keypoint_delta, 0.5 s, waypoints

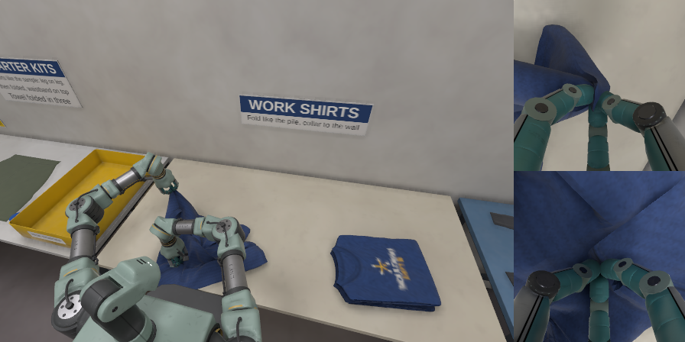R -384 1025 591, 0 100 0, -93 0 -36, 3, tips 0 -8 148, 8 5 148, -10 6 148. L -446 875 888, 3 94 34, -51 -28 81, 0, tips 0 4 147, 12 -6 149, -6 -5 148. Base. Camera 1045, -3 66 75, 100 4 0

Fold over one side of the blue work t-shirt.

R500500500509501504491501497t500519490i478487486m522487487 L500500500494497509505503492t500484490i478512486m519513486 B500500500
